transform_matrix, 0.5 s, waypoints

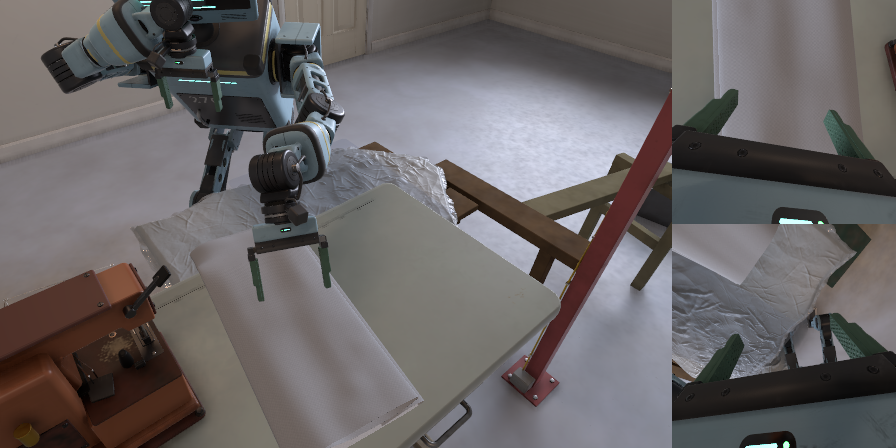R 428 57 404, 0 0 -100, 0 -100 0, 110. L 838 370 268, 55 22 -80, 37 -93 0, 110. Camera 1350 509 875, -75 -9 -66, -12 99 0
right matrix: 1.000 0.000 0.001 0.428 0.000 -1.000 0.001 0.057 0.001 -0.001 -1.000 0.404; gripper: 0.110
left matrix: 0.746 0.375 0.550 0.838 0.301 -0.927 0.223 0.370 0.594 0.000 -0.805 0.268; gripper: 0.110

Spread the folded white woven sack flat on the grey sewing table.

right matrix: 1.000 0.000 0.001 0.428 0.000 -1.000 0.001 0.056 0.001 -0.001 -1.000 0.404
left matrix: 0.774 0.551 0.311 0.771 0.509 -0.834 0.211 0.306 0.376 -0.005 -0.927 0.277
